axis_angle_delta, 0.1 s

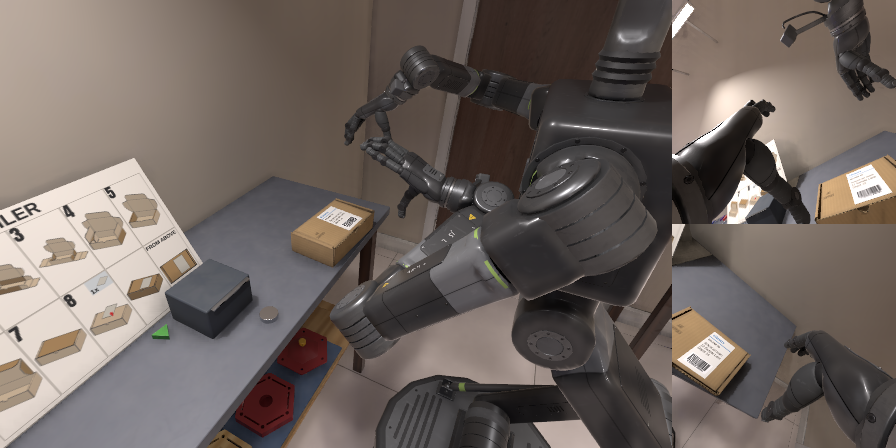R 457 -211 1020, 0 0 -100, 100 7 0, 96, tips 15 -12 123, 21 106 124, 4 106 125, -13 107 122, -28 105 102. L 342 -19 1023, 85 0 -52, -52 0 -85, 96, tips 15 36 106, 21 -130 107, 4 -130 108, -13 -131 104, -30 -123 86. Base. Camera 97 631 1364, 40 -74 -55, -88 -48 1

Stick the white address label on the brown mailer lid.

right position: -2.3 -2.8 1.7; rotation: 0.05 -0.91 0.41 3.7; thumb: 0.0 0.0 0.0; index: 0.0 -0.1 0.0; middle: 0.0 0.0 0.0; ring: 0.0 0.0 0.0
left position: -0.2 0.7 1.5; rotation: 0.09 0.44 0.89 1.0; gripper: 9.6; thumb: 0.0 0.0 0.0; index: 0.0 0.0 0.0; middle: 0.0 0.0 0.0; ring: 0.0 0.0 0.0; little: 0.0 -0.1 -0.2
base: 0.0 0.0 0.0
